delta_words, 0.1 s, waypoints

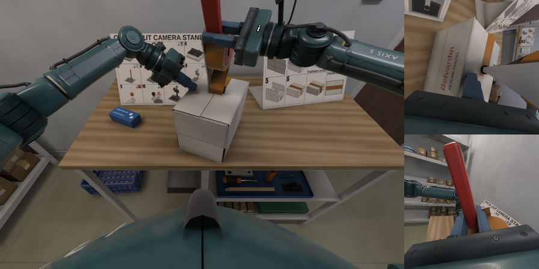R 19 128 433, -92 0 39, 35 -45 82, 22. L -31 302 483, 75 66 6, 65 -71 -27, 0. Base. Head 0 48. Camera 1356, 0 74 67, 100 0 0

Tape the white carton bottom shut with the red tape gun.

R left 5 down 4 near 11 tipright 1 close 22 L down 5 near 1 tipaway 0 B500500500 E501498
